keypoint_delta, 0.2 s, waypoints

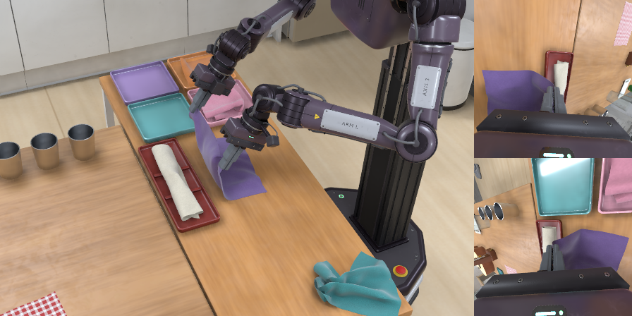R -84 1203 1539, -50 84 -22, 77 54 33, 2. L 1 1217 1333, -50 84 -21, -77 -54 -34, 2. Base. Camera 1339, 2 67 74, 100 -3 0

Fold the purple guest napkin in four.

R511512500501502506495497503 L504512496493497502500502504 B500500500
